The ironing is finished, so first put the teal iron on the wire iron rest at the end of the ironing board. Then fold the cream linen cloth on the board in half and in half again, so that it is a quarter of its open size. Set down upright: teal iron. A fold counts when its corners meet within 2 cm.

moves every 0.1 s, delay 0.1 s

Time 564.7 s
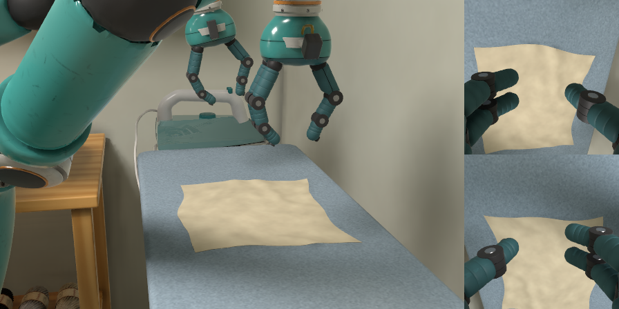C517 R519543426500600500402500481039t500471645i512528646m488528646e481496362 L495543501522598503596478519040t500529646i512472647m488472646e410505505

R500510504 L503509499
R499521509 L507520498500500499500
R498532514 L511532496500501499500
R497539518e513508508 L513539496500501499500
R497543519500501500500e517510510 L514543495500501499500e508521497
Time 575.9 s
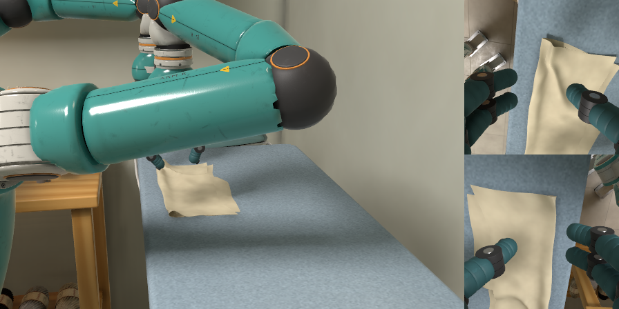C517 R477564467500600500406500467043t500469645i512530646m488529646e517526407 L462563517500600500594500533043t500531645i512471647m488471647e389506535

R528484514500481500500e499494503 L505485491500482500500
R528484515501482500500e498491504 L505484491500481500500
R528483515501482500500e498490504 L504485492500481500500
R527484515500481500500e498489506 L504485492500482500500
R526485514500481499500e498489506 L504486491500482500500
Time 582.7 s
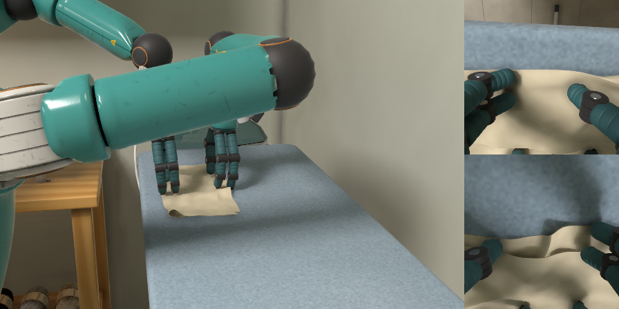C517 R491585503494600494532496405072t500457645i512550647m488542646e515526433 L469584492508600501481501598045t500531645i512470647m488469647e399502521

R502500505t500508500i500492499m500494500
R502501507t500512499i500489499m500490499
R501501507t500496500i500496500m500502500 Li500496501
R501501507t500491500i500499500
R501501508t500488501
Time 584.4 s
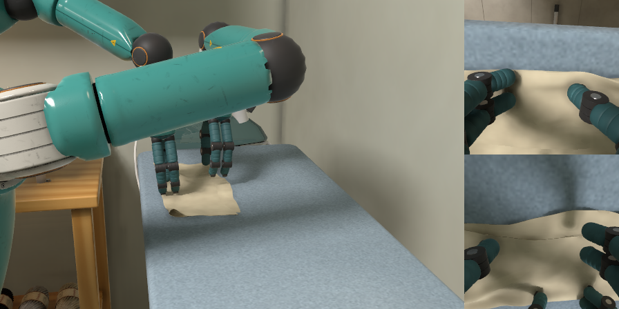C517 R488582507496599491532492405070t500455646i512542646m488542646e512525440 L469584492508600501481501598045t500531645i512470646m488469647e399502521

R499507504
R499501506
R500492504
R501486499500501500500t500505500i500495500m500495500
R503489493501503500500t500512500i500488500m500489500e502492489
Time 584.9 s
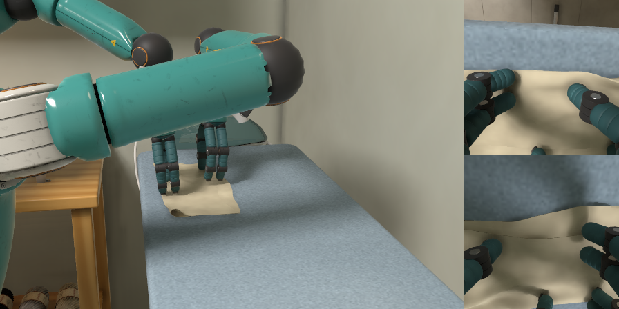C517 R487583508495599490532492405068t500456646i512542646m488542646e512525441 L469584492508600501481501598045t500531645i512469646m488469647e399502521

R505496488502504500500t500504499i500496500m500496500e504493484
R507500485502505500500t500502500i500498500m500498500
R508502484502506500500t500502500i500499500m500499500
R507504485502506501500t500510499i500493499m500493499
R506505487502505501500t500504500i500496500m500496500 Li500496502
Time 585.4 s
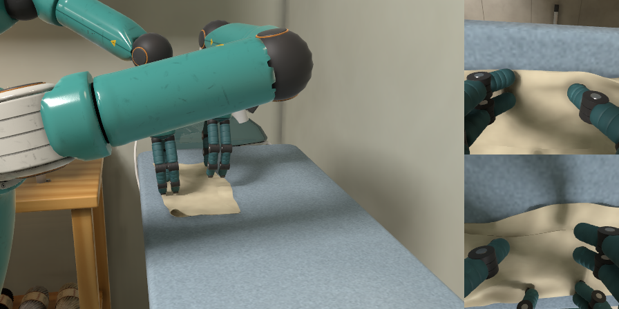C517 R489580502495600494524495403054t500464645i512535647m488535646e514523433 L469584492508600501481501598045t500531645i512469646m488469647e399502521

R505508491501503500500t500505499i500496500m500496500
R503510496t500510498i500492499m500492499
R501511499t500499500i500499500m500500501
R500511500t500496501
R500507500i500504501
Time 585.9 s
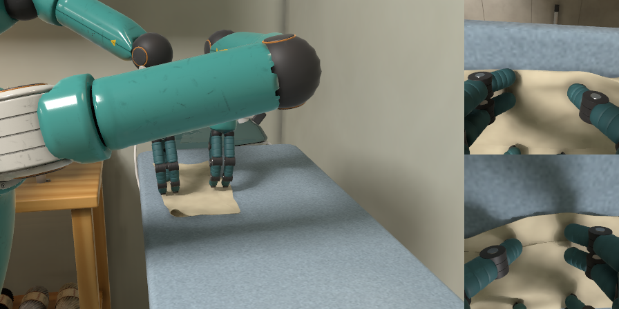C517 R491585498494600496519497402035t500475644i512527646m488527646e516524427 L469583492508600501481501598045t500531645i512470647m488469647e399502521

Rt500495501 Li500495501
Rt500494502m500501500
Rt500493502i500504502
Rt500492502i500505502
Rt500492502 L500504500
Rt500502501i500497501m500494500 L500505500t500495500i500503501m500505500
Rt500510501i500489501m500487500 Lt500488500i500512500m500512500
Rt500511501 Lt500488500m500512500
Rt500504499i500496499m500497499 Lt500495500i500502500m500504500
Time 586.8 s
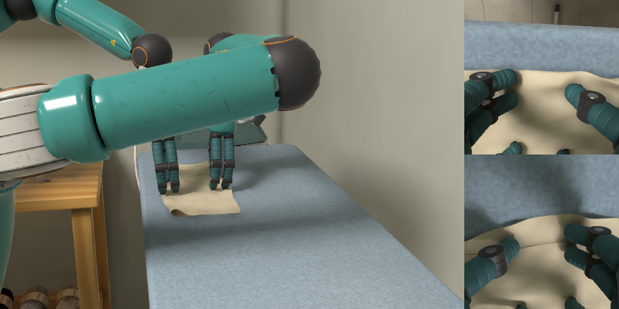C517 R491585498494600497519498402036t500473646i512527647m488525647e516524427 L469584492508600500481501598037t500527646i512472647m488474647e399502521

Rt500510496i500488497m500492497 Lt500494498i500508498m500505498
Rt500516494i500483495m500488496 Lt500488496i500514497m500509497
Rt500516494i500483496m500487496 Lt500485494i500517496m500512496
Rm500492498 Li500514497
Rt500505499i500492499m500495499 Lt500493497i500510498m500507498
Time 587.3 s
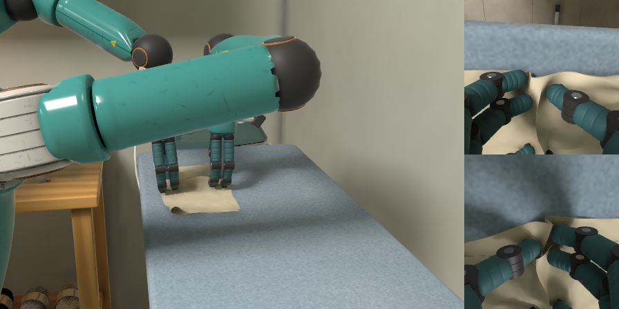C517 R492586497495600496519497402002t500492641i512513644m488510643e516525428 L469584492508600501481501598009t500510642i512483644m488487644e400503521

Rm500496499 Lt500495499i500508499m500505499
Rt500504499i500495499m500495499 Lt500495499
Rt500505499i500494499m500494499 Lt500494498i500505499m500505499
Li500506499m500506499
Rt500506498i500494499m500494498 Lt500493498
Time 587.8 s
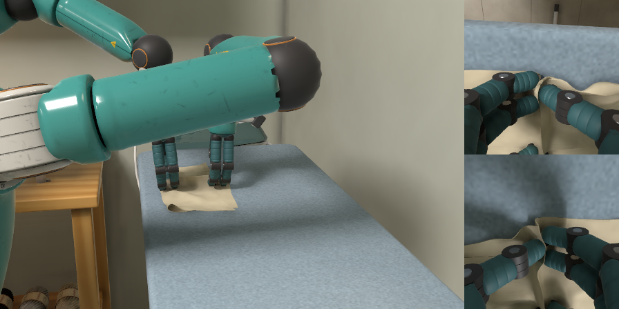C517 R491586498494600496519497402000t500494641i512508643m488508644e516525427 L469584492508600501481500598000t500507641i512490644m488491643e400503521

Rt500507497i500493498m500493497 Li500507498m500506498
Lt500492497m500507498
Ri500492498 Li500508498
Rt500507497 Lt500492496
R500501501 L499501500t500491496i500508497m500508497
R500493501 L499493501
R500486501m500492497 L500486501
R500481500t500508496 L500481500
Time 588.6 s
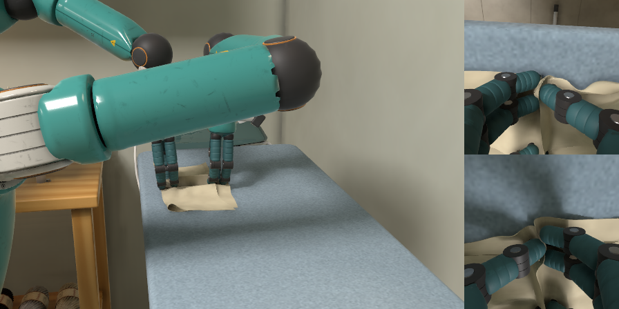C517 R491585498494600496519497402000t500495642i512506644m488507644e516524428 L469583492508600501481500598000t500507642i512491644m488492645e399502521

R500484499i500493497 L500483499
R501491500 L500490500m500509497
hold
hold
R500500500 Li500508497
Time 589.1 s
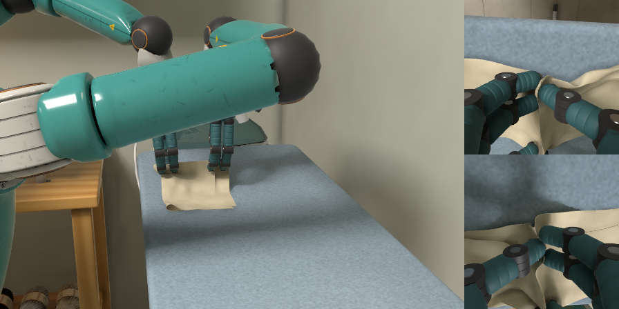C517 R491578498494600496519497402000t500495642i512506644m488507644e515522427 L469576492508600501481500598000t500507643i512491644m488492645e398499520

R500498503 L500498502
R501490510 L501491509
R503482517 L503482517t500490495
R505475523 L504475524
R505471526 L504472527
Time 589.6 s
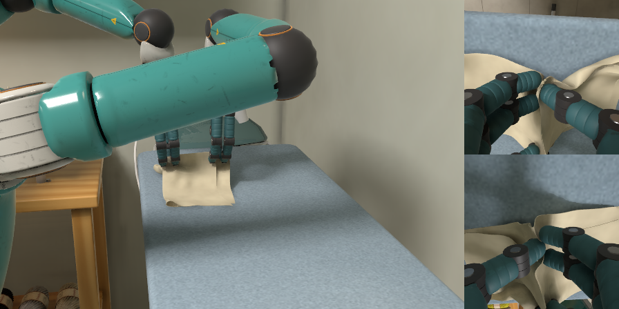C517 R492574502494600496519497402000t500495642i512506644m488507644e514521431 L469572496508600501481500598000t500507643i512492644m488492645e397498521

R505470527e489488524 L505470527
R504468525e487486525 L505468524
R504465519e487485521 L504465519
R503468509 L503467510
R505479493 L505479493
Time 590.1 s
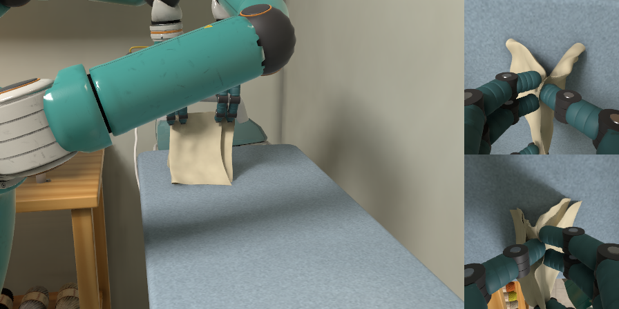C517 R495557515494600496519497402000t500495642i512506644m488507644e508515444 L472555509508600501481501598000t500507643i512492644m488492645e394496523

R507494479 L507495478
R508507471 L508507470
R507515468 L507514468
R506518468 L506517469
R506518469 L505518469
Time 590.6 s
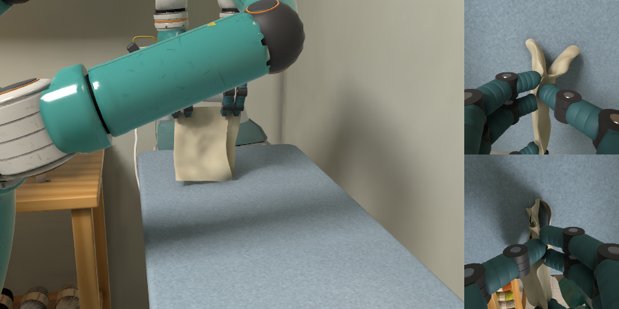C517 R498554504495600496519497402000t500495642i512506644m488507644e511514434 L475553498508600501481500598000t500507643i512492644m488492645e398495516

R506518469 L506519469
R506520470 L506520470
R505522472 L505521471
R505523473 L505523472
R506523472 L505524473
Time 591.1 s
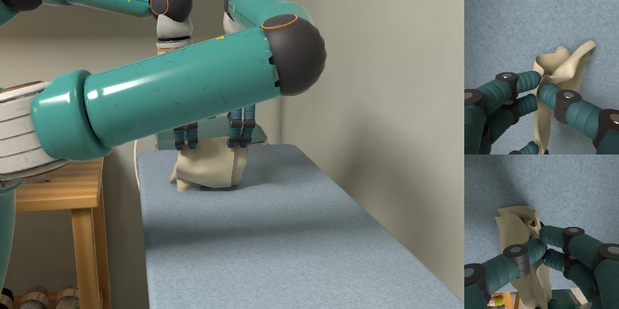C517 R501565488494600496519497402000t500495642i512506644m488507644e515518416 L478563482508600501481500598000t500507643i512492644m488492645e404498508

R506523472 L506523473
R506522472 L506522472
R505520473 L505520472
R504517475 L505516475
R504512481 L504512481
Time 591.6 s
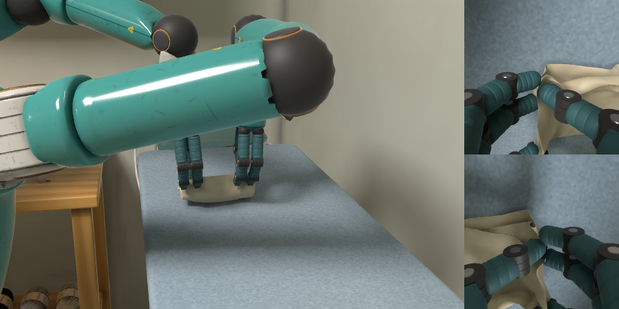C517 R504577472494600496519497402000t500495642i512506644m488507644e515520400 L481576467508600501481500598000t500507643i512492644m488492645e411504499

R502506490 L502506490
hold
L500500500
hold
Rt500508497i500494498 Lt500491496i500507498
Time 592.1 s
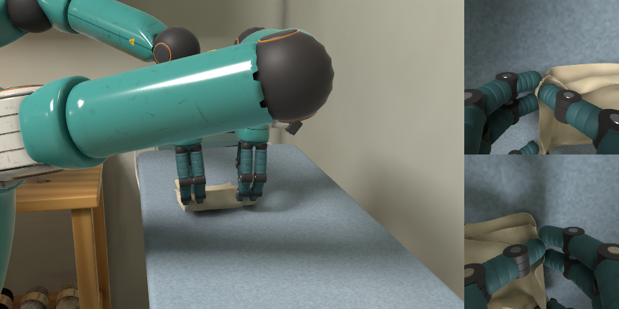C517 R505581467494600496519497402000t500495642i512506644m488507644e513520394 L482579461508600501481500598000t500507643i512492644m488492645e413506495

Rt500500499i500500499m500500499 Lt500498499i500501500m500502499
Rt500489502i500510501m500509501 Lt500509502i500492502m500492501
Rt500483503i500515502m500515502 Lt500516502i500487501m500486501
Rt500484503i500514502 Lt500516502i500487501
Lt500509502i500492501
Rt500497501 Lt500503501
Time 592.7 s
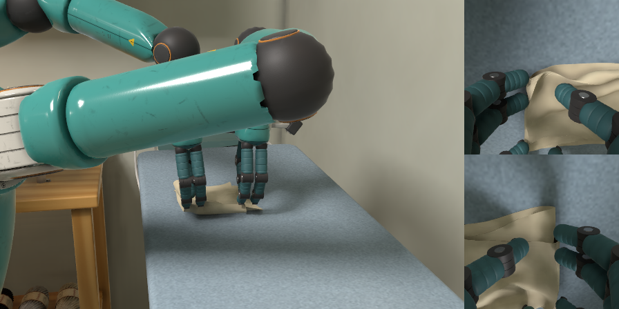C517 R505581467494600496519497402024t500479645i512520646m488520646e513520394 L482579461508600501481500598025t500522645i512480646m488480646e413506495

Li500499500
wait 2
R502498492 L501497492
R503494485 L503493485
R503484486 L503484486
R502474492 L501475493
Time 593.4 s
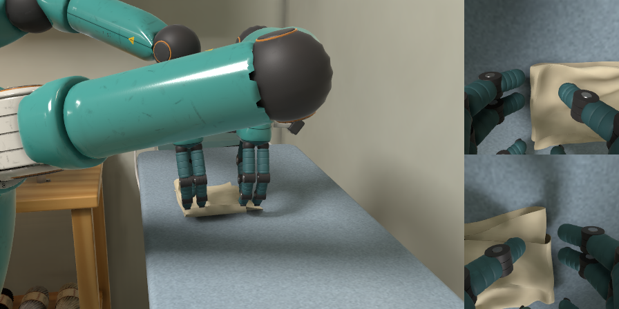C517 R506579464494600496519497402027t500477646i512522646m488522646e512519391 L483577458508600501481500598029t500524646i512478646m488478646e414506493

R501468502 L499469502
R501465512t500496500i500504500m500504500 L497467511t500504499i500496500m500496500
R503469525501500499500t500494500i500506500m500506500e505493526 L493469523500500502500t500506499i500494500m500494500
R504473535501500498500e506493535 L489474534499500503500t500505500
R504476540501500497500e506496541 L487478540499500503500
